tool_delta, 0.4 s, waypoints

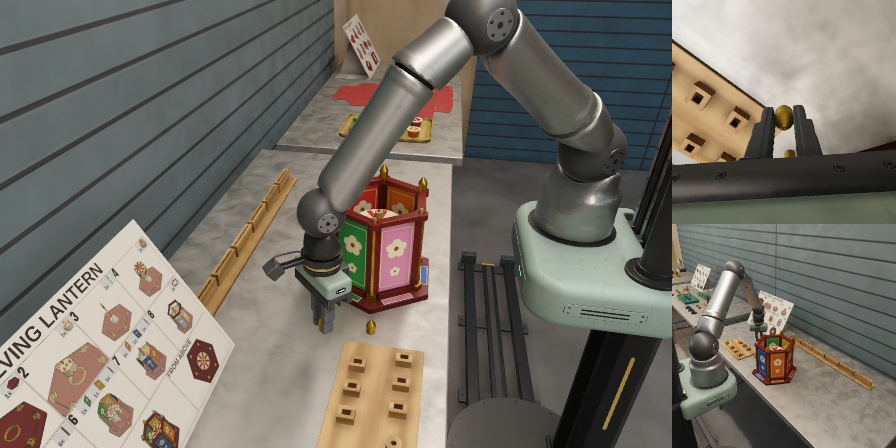R -25 615 684, -1 100 -1, -55 0 84, 18. Base. Camera 1514, 0 52 86, 100 0 0

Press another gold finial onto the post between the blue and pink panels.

R390499388500499500482 B500500500
